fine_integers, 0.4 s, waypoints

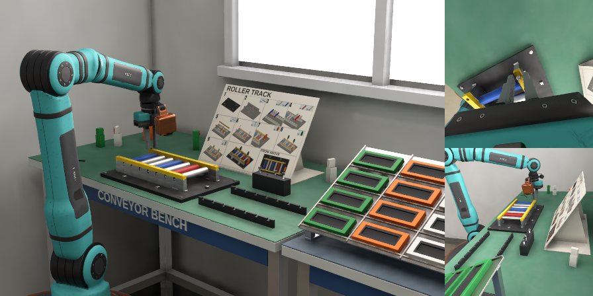R 424 274 898, 0 0 -100, 100 5 0, 18. Base. Camera -496 -1936 1508, 46 85 -25, 88 -48 -1
42415,27387,89821,21688,22690,57,1839,0,0,0

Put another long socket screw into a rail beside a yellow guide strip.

43922,24296,92775,19959,24232,31,1839,-2,1,0
